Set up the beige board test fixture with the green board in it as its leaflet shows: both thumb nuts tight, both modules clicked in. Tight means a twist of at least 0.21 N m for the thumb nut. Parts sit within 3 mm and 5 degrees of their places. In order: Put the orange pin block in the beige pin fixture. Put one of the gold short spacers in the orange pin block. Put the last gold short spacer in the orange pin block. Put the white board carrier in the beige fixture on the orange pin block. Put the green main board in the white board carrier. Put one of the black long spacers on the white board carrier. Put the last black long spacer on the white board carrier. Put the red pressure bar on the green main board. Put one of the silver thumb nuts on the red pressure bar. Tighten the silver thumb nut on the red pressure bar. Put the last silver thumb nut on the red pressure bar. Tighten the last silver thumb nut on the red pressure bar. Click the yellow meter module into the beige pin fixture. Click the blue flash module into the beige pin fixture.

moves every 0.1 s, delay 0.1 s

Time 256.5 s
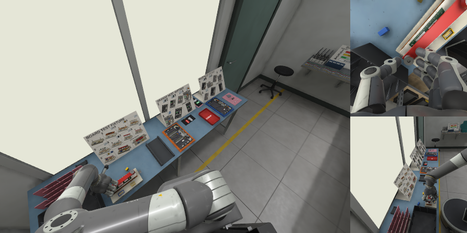C549 R390737300500600500600500490039t500468675i530527677m500530678r470527677e437600245

R500499500500447500500
R501500500500447500500
R500500500500447500500
R500499500500447500500
R500499500500448500500i500501501
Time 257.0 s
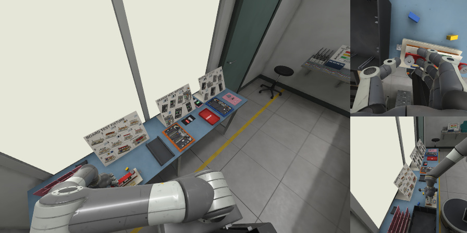C549 R390737300500600500559500581040t500468675i530529677m500530678r470530678e437592257

R501500500500448500500
R501500500499447500500e501492522
R500499501499447499500
R500500500500447500500
R500500500500448500500
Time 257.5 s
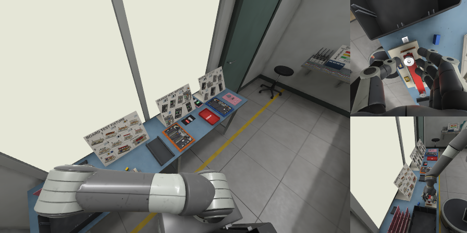C549 R390737300501600500460500592040t500468675i530530678m500530678r470530678e437586269

R501499501500448500500
R501499500500448500500
R500500500500448500500
R500500500499447500500
R500500500499447499500
